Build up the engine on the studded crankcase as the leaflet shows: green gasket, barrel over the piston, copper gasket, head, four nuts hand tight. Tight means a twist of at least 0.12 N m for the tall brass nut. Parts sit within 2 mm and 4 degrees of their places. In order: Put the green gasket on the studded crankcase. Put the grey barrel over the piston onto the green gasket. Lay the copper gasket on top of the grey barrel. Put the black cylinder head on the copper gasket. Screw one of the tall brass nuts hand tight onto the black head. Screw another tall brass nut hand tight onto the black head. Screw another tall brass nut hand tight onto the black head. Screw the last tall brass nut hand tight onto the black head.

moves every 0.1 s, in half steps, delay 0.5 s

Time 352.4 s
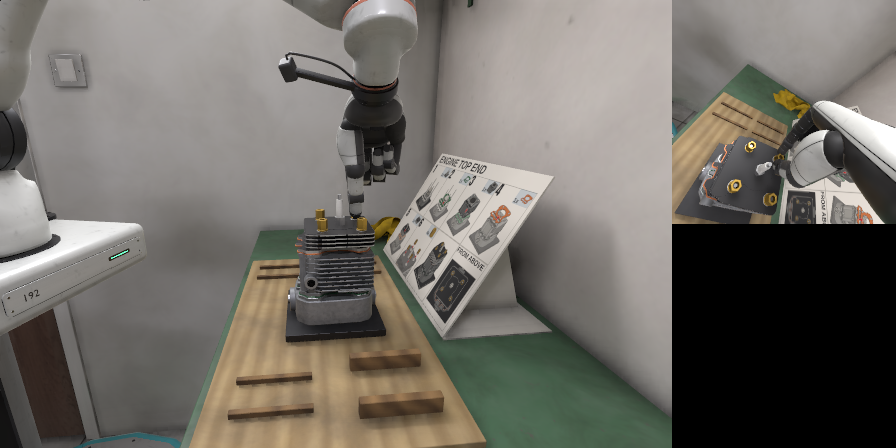C516 R507538405499600500519501598000t521552676i523582678m509564590r486560580l469559572e412431380

R500498500500486500500t500503499i500498499
R497498500500470500500t500500499i500501500
R498498501500442500500t500499500i500501500
R498498501500414500500t500498500i500501500
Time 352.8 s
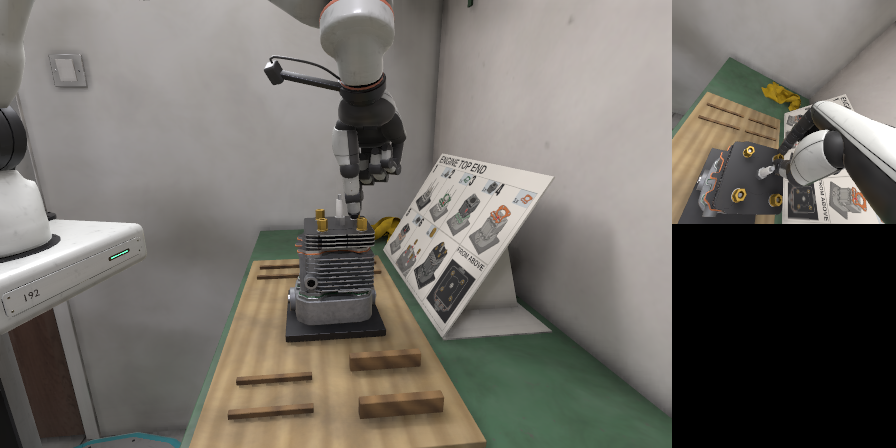C516 R507538405501600499522501598000t522552676i523581678m509564589r486561580l469559572e411430380

R497500500500402500500t499498500i499502500
R497502500498402501500t499498500i499504500
R497502500497400503500
R496502498497402503500t500498500i500501500m500500501r500500501l500500501
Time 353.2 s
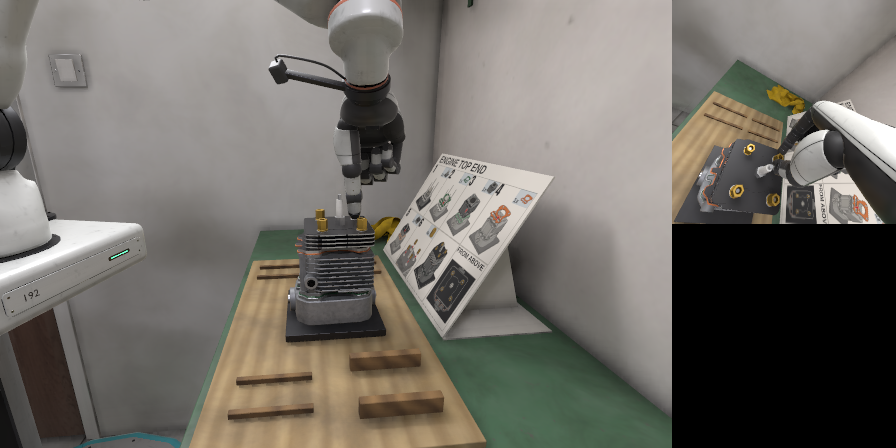C516 R507537405501600499511501599002t522550676i522583678m509564589r486561580l469559572e413432380

R497502497497402503500i500501500m500500503r500500504l500499502
R497502497497400503500m500498510r500499506l501497508
R497502497497402503500m500499507r500495507l501498505
R497500497496404501500t500499500m499499511r500497508l501498508
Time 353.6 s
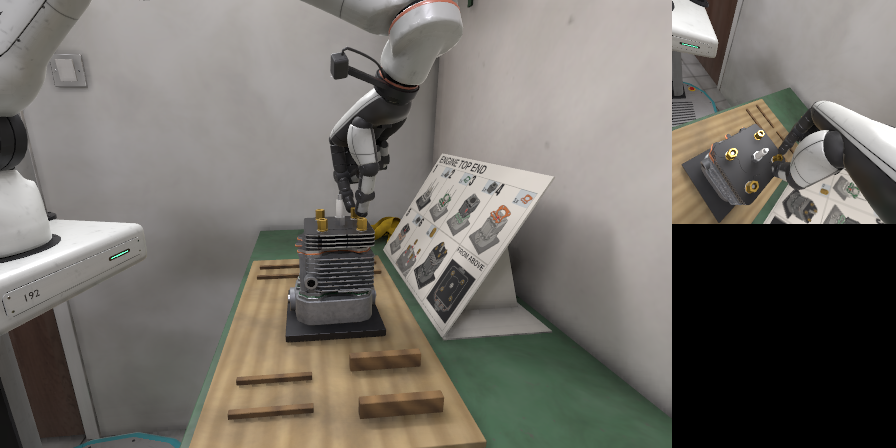C516 R507537405502600500446501584006t522547676i522585678m509564589r486561580l469559572e428444383

R497498497496412501500r499500505l501499506
R496496498496424501500m499500507r500501505
R496498498497454500500r500500503
R496496498497484500500m500500502
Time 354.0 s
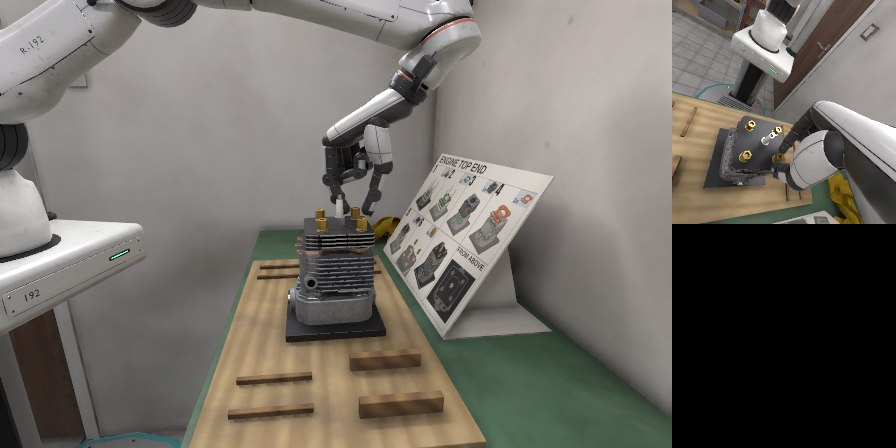C516 R507537405502600501403501526009t522546676i522588678m509563592r486561583l469558575e437457392

Rr500499501
Rm500500501
Rt500502500i500498500
Rt500504500i500496500
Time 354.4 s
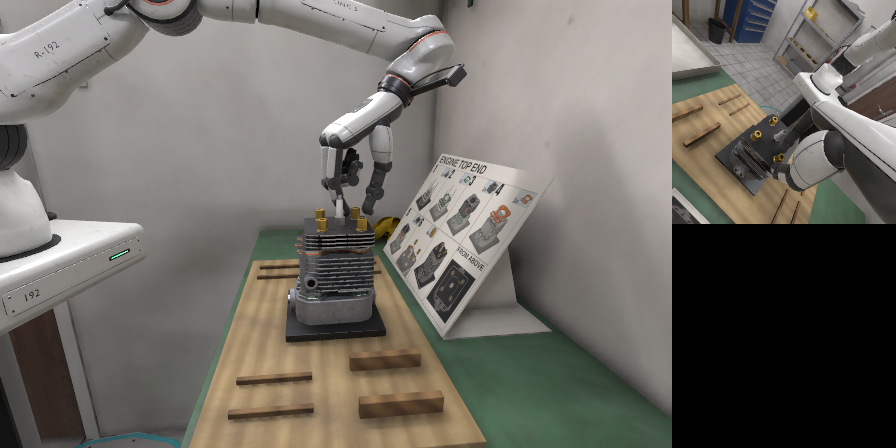C516 R507538405500600501408501461009t522545676i522588678m509562603r486558591l470556584e435456401

R497498497500502500500
R499500498500508500500t499504500i500496500
R499500498500518500500t500503499i501497499
R497500500502544499500t501513496i502487496m500500497r500500497l500500498
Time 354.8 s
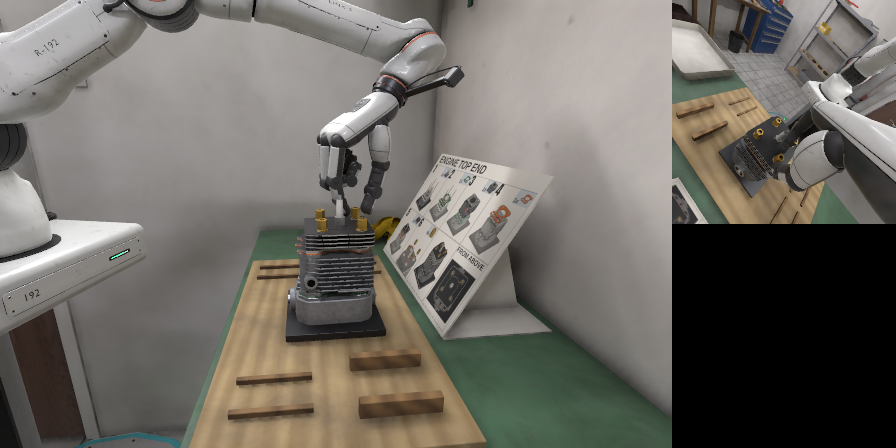C516 R507537405500600499411500455009t522545676i522588678m509562605r486557594l470556584e435455402

R497498500502572499500t502521493i503479492m500499495r500500496l501500496
R499498498502590499500t503525491i504475490r500500496
R497498500503596500500m500500495r500500496l501501496
R497498500504598499500t503523492m500500495r500500496l501501496
